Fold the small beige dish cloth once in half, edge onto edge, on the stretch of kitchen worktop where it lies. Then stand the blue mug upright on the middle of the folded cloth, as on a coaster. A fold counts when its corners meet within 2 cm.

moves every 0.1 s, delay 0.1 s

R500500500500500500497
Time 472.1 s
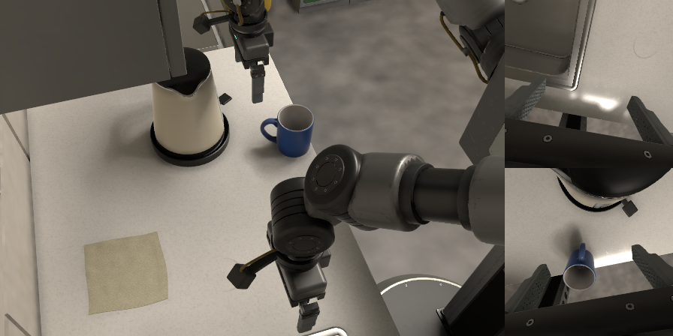C554 R499691444500600500472500596110e544597481 L515691331500600500471500596110e569589305

R502500502499499501500
R504501505498497504491
R508502510496494507500
R511504515494491510494
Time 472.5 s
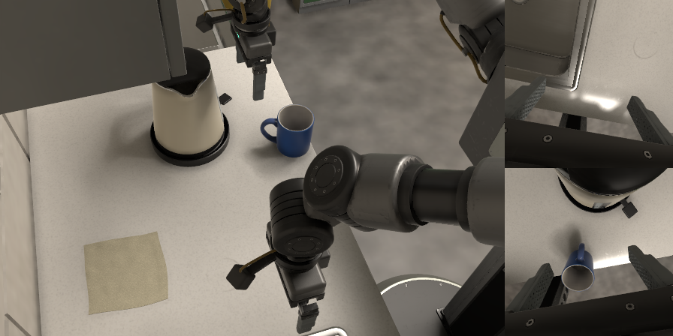C554 R500692446495600497468501595101e547599486 L515691331500600500472500596110e569589305

R513504518492489512500
R514505519492489513493
R515504518492489513500
R515504518492489513500
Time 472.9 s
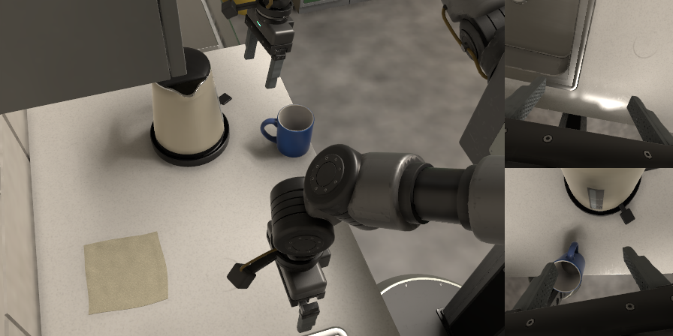C554 R506694453479597484453504588088e562612507 L515691332500600500472500596110e569589305

R511503511494491510500e531554535
R505503504497495505500e517518514
Re507481497
Re505468492
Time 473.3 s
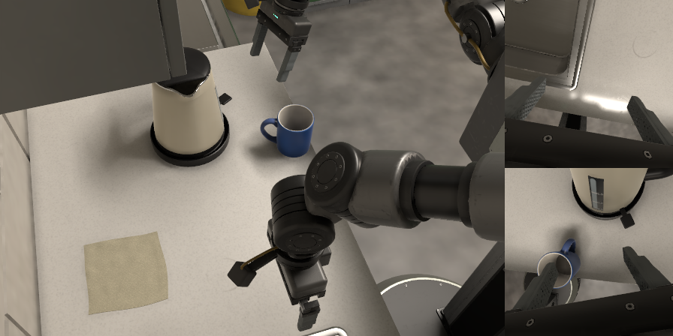C554 R509695456472593476445505584088e571622515 L515691332500600500471500596110e569589305

Re505467490
Re504466488
R504500506498498503494e514479496
R509501512495493508500e532501511
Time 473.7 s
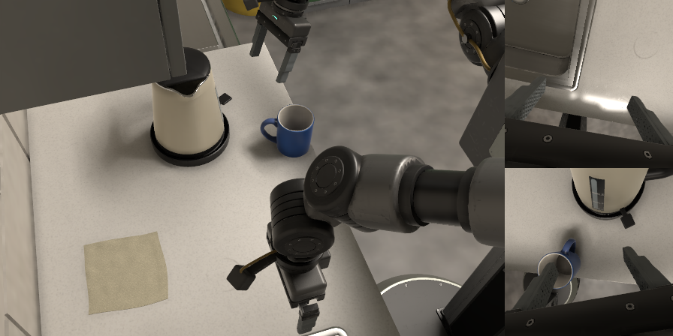C554 R509695456472593476445504583087e574610511 L515691331500600500472500596110e569589305

R513502515493490511488e545514520
R515503516492488513500e549514518
R513504509492489512492e540510512
R507504494494490510500
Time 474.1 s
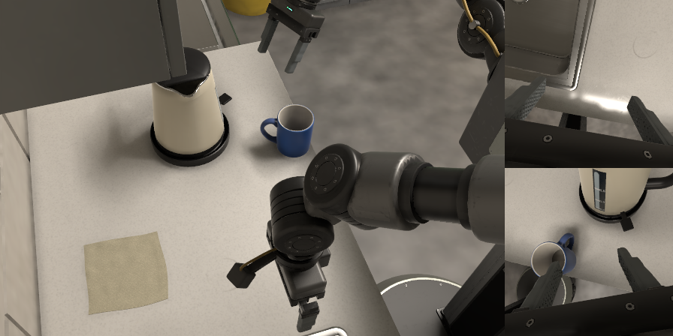C554 R514696462461584462432502574067e592615518 L515691332500600500472500596110e569589305

R498504476497493506496
R489504459501496501500
R485503455502498498496e452548503
R488502467502500498500e458555502
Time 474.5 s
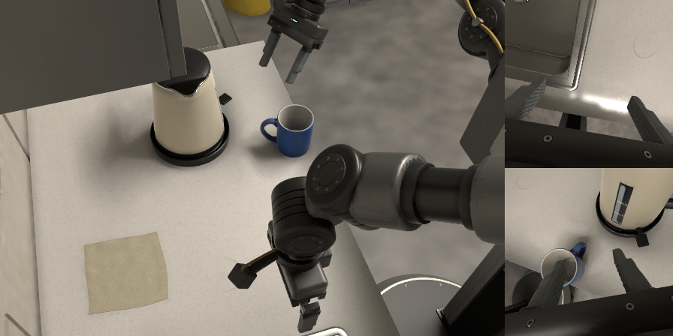C554 R511697449461582458427500568059e582626519 L515691331500600500471500596110e569589305

R493501479e468558500
R496500485501500499500e467566495
R496500486501500499500e466563490 L502499500
R495501486e469544487
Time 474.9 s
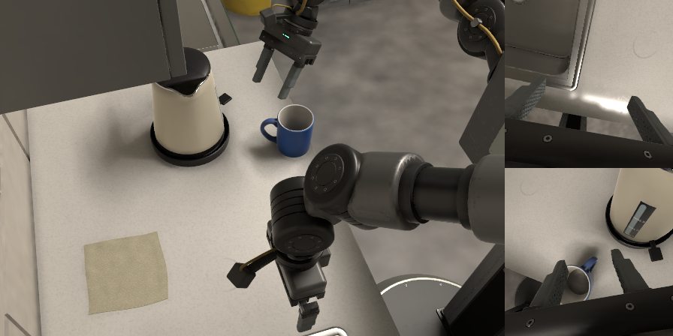C554 R509697441462583459427501568059e569650518 L516691332500600500472500596110e569589305

R494501485502501499500e470526485
R494500483502500499496e468519482
R493500478502500499500e467510481
R492501474502500498500e466498480
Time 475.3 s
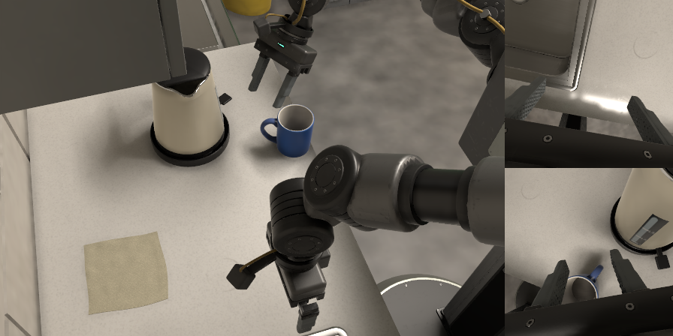C554 R506698434463584461427500569055e557658512 L515691331500600500471500596110e569589305

R490501472502500498500e466490478
R488501468502500498496e463487473
R484502459503500498500e456485464
R479505451503500497497e451484455
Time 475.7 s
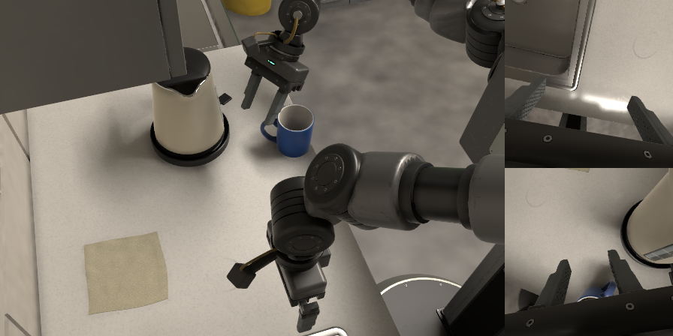C554 R501698421466587464427500569051e542654501 L515691332500600500471500596110e568589305

R474507449503500497500e453482452
R471511451503501497497e460481452 Le501501501
R469513454503501497500e466482451
R466516457503501497500e471480453
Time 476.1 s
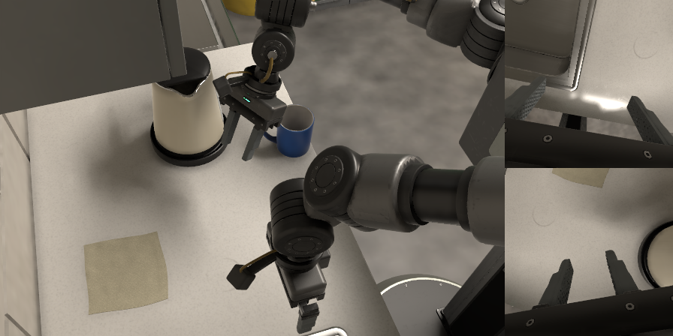C554 R490702401470590468428500569045e525647481 L515691331500600500471500596110e569589305

R463518461503500498500e475484452
R460521464502501498497e479496455
R458523466502501498500e481506454
R457526469e484511454
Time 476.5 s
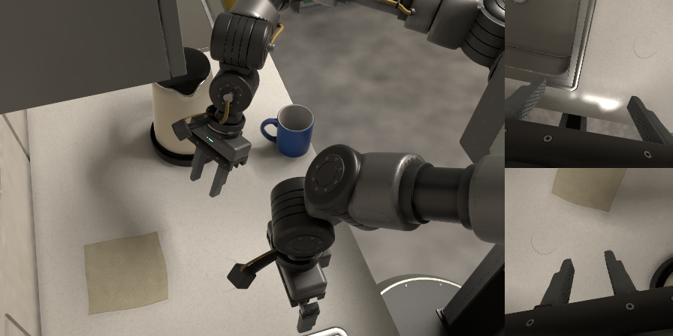C554 R474710387473592472429500570042e516644462 L515691331500600500471500596110e569589305

R457526471502501499500
R457526472501501499500
R459525473501501498500
R463524476501501499500
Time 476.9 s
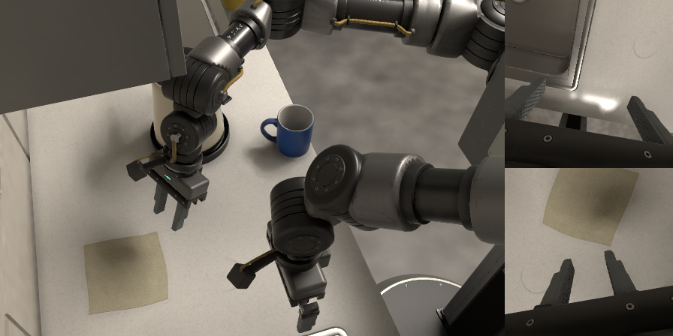C554 R457720376475594475429500571042e511648441 L515691331500600500472500596110e569589305

R472518481501501499500
R482512488
R492506495
R498503499
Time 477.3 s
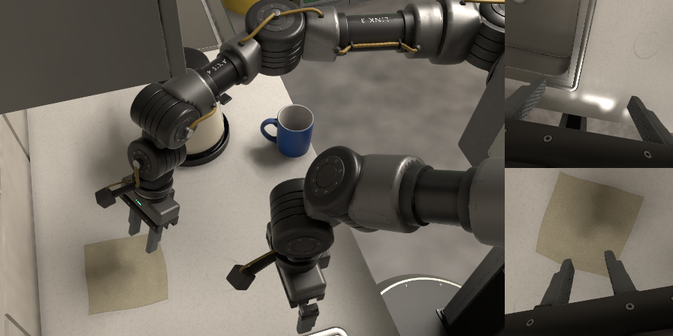C554 R448725370476594476430500571042e510650426 L515691331500600500471500596110e569589305

hold
hold
hold
hold
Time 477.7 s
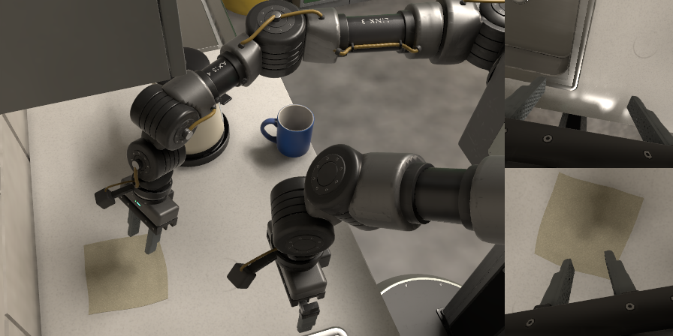C554 R448726370476594476430500571042e510651427 L515691331500600500472500596110e569589305

hold
R501501500
hold
hold
hold
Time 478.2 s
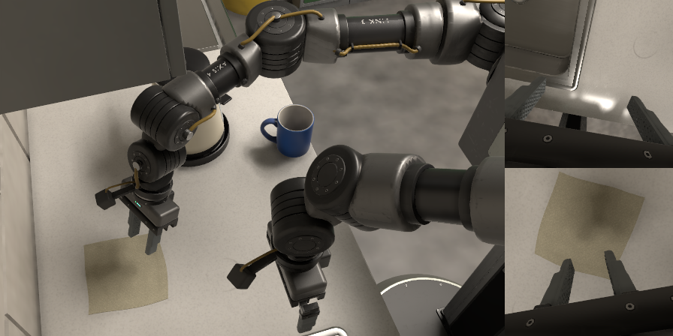C554 R449726370476594476430500571042e510651427 L515691331500600500471500596110e569589305

R498506498
R496514497
R495522496
R495524496
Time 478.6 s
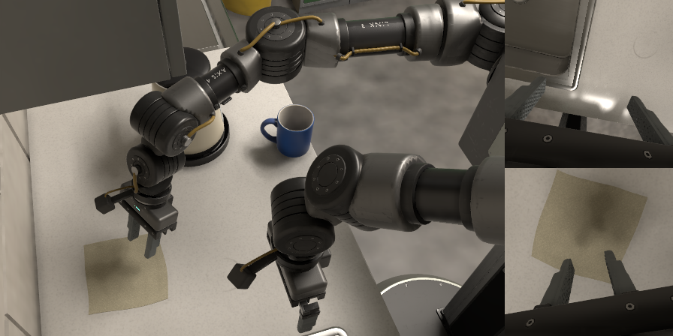C554 R447731369476594476430500571042e511654423 L515691331500600500471500596110e569589305

R497522497
R498516499
R500511500
R500509501
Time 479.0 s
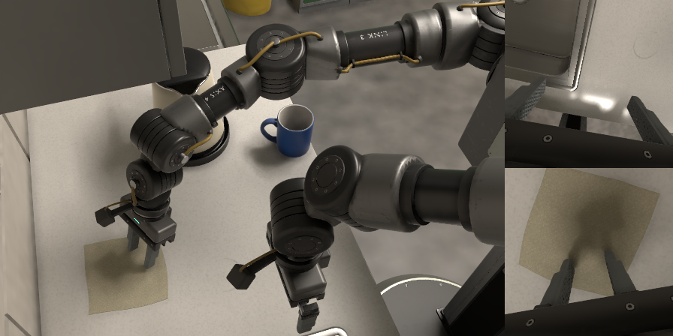C554 R446738368476594476430500571042e511658420 L515691331500600500471500596110e569589305

R501507500500500500497
hold
hold
R500507500501500499496
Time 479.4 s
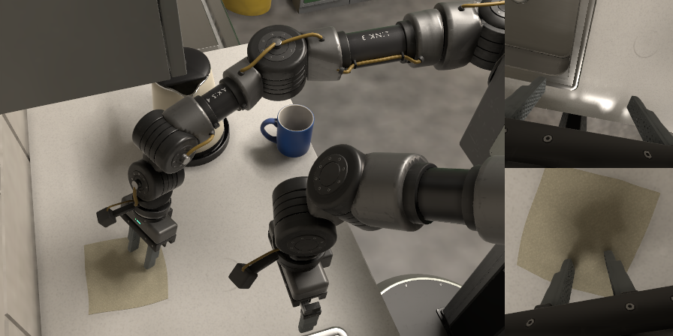C554 R446738368475594476430500571039e511659420 L516691331500600500472500596110e569589305

hold
R500507501500500500503
hold
hold
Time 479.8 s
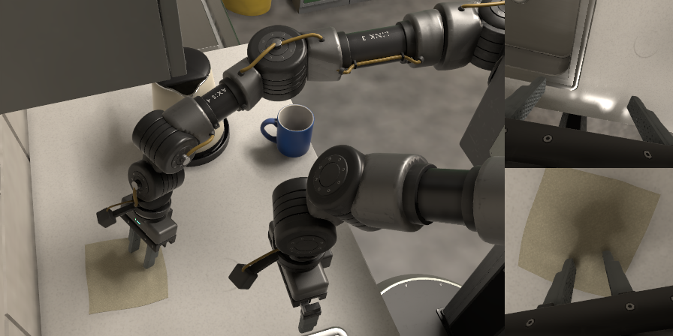C554 R446738368475594475430500571038e511659421 L516691331500600500471500596110e569589305

hold
R507504504501500499500
R515502507
R523502512
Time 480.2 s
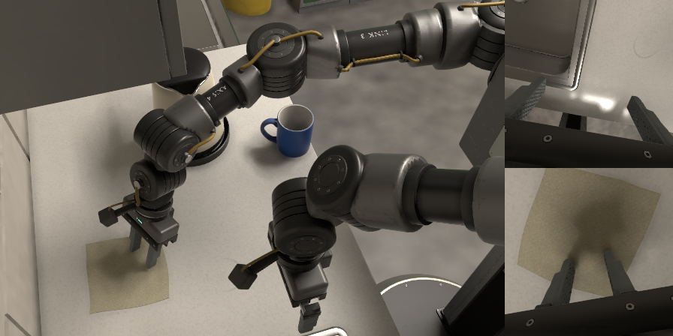C554 R449738369475594476430500571041e511659425 L515691331500600500471500596110e569589305

R529502515
R533502517e502500541
R534502516
R533502516
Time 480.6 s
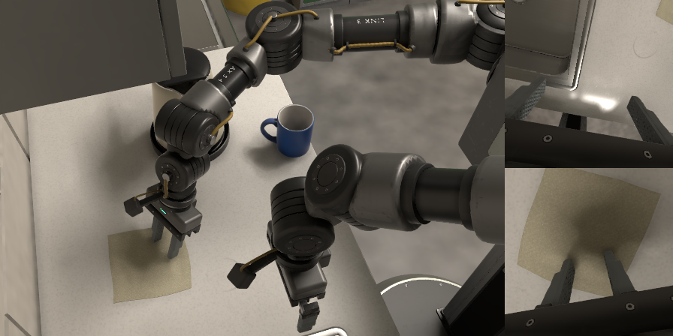C554 R460738375475594476430499571041e511659441 L515691332500600500472500596110e569589305

R531502515
R527502514
R522501511500499499497
R512494507501498499500
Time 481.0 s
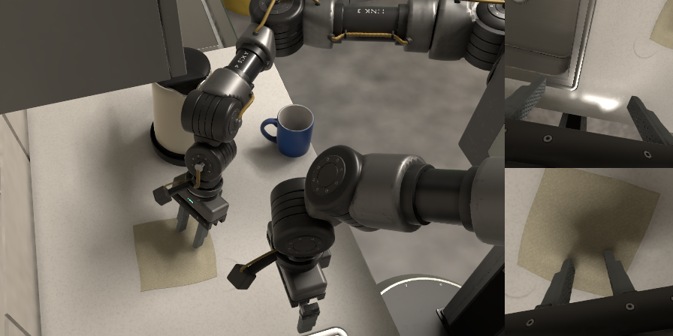C554 R471738380475594476430500571041e513660451 L515691331500600500471500596110e569589305

R504487503502495499500
R497483501504490499500
R495486501505485498500
R494489503506482498500
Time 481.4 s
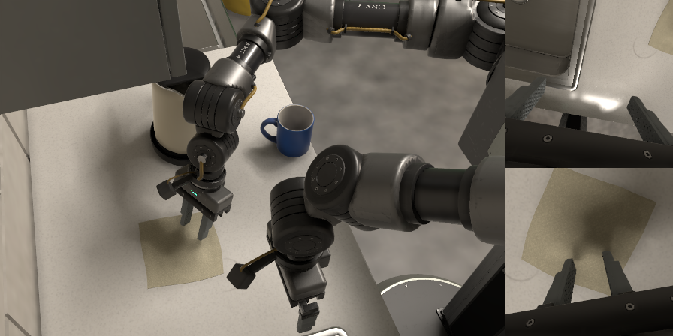C554 R471733382480595477421498562038e513655450 L515691331500600500472500596110e569589305

R494492504507481498500
R493494504507480498500
R493494502507481498497
R493494503507481498500e497485479
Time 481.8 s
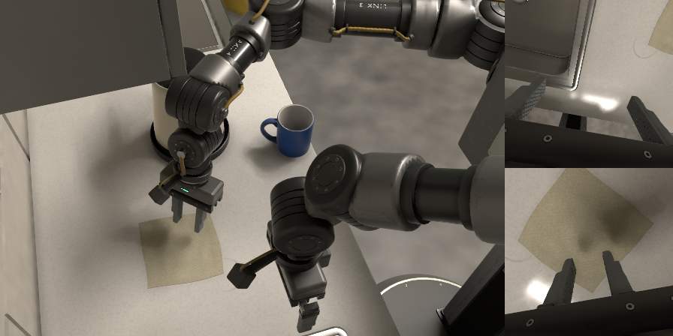C554 R468730383488598482408496538038e511651444 L515691332500600500472500596110e569589305

R494494503507481498500e497483479
R494494504507481498500e498481478
R494493504507481499500e499483476
R493494504507481499500e500486474
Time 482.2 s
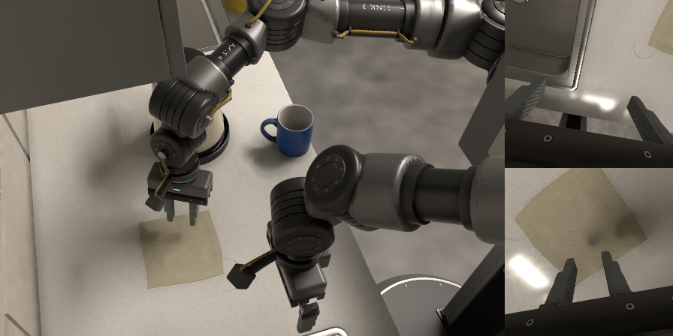C554 R466727384495599489401496512035e511644435 L515691331500600500471500596110e569589305

R493494504507481498500e501488471
R493495504507482498497
R493493503506483499500
R495495503505486499497
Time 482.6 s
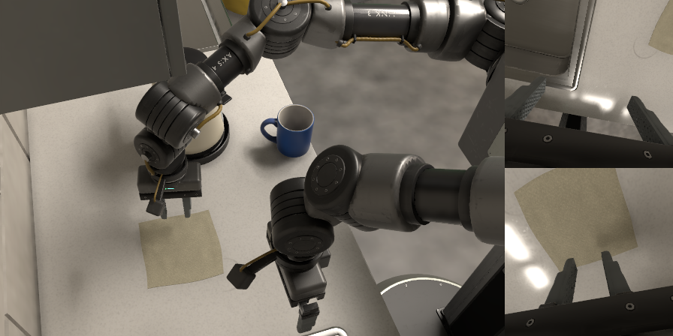C554 R463725386499600497401499486035e511640424 L515691331500600500471500596110e569589305

R496496502503490499500
hold
R499500501501499500500
R500500500
